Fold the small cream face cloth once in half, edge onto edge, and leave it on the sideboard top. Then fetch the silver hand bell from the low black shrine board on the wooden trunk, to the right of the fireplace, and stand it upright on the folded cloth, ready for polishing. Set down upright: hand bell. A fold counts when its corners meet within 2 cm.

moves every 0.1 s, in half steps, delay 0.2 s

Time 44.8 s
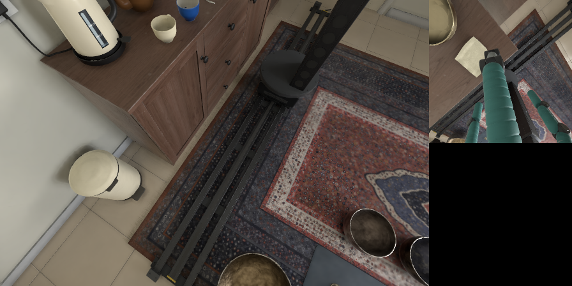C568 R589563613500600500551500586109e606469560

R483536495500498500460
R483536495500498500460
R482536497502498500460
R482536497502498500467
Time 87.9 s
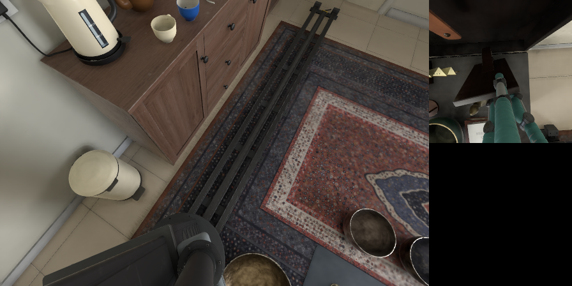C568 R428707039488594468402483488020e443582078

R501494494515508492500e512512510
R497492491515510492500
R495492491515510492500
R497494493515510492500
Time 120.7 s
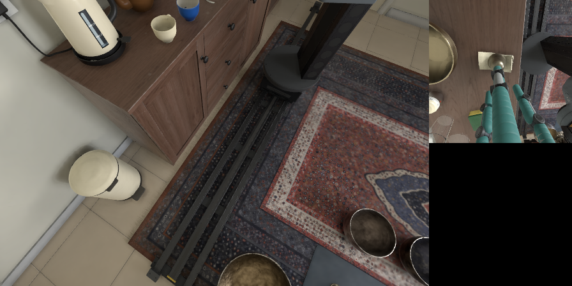C568 R567581596500600500598500520050e592507543

R500550500
R500538502
R500528502
R500522500
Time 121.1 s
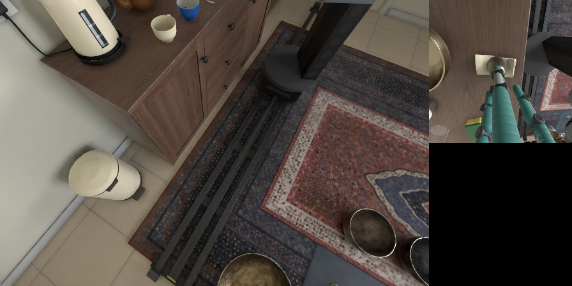C568 R567592596500600499598500520050e591508544

R500514498
hold
hold
hold
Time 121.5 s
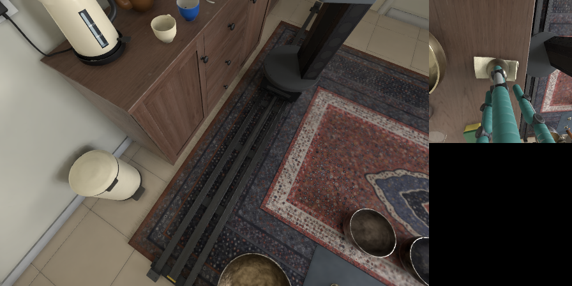C568 R567597597500600500598500520050e590508545

R500500500500502500460
R500500500500502500460
R500500500500500500460
R500500500500500500460
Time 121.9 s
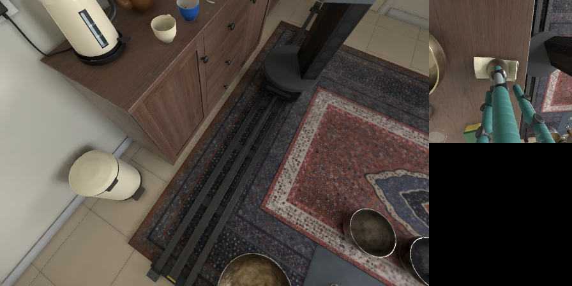C568 R567597596500600500598500519048e590508545

R500500500500500500463
hold
hold
hold
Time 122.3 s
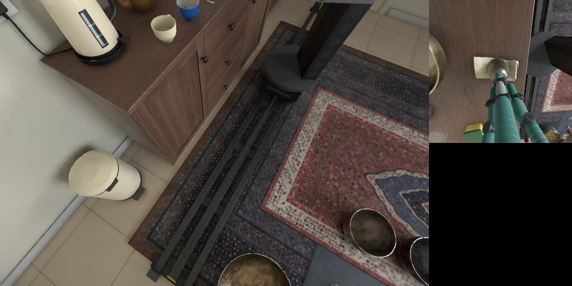C568 R567597596500600500598500519023e590508545

hold
hold
R500488500
R500476500
R503472496
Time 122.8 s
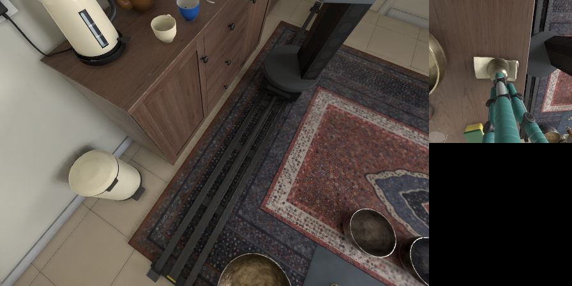C568 R567597596500600500598500519022e590508545

R506474489
R511484484
R515498482
R512510488
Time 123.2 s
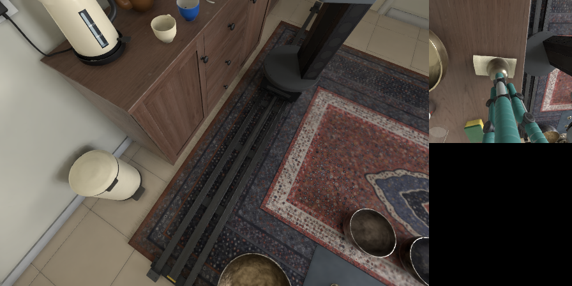C568 R567592595500600500598500519022e591507543

R505514493
R501514496
R500512498
R500510500
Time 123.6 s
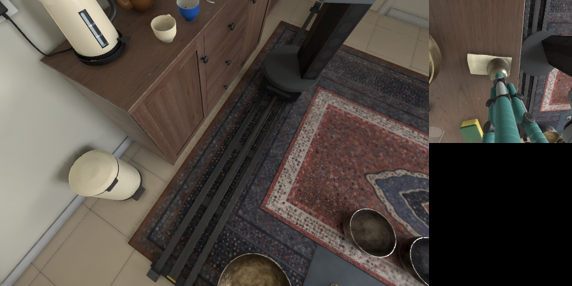C568 R570593593500600500598500519022e592507540

R500510500
hold
hold
R500498500
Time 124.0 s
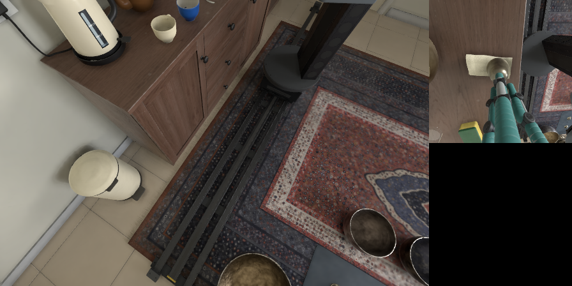C568 R570596593500600500598500519022e592507540

hold
hold
hold
hold
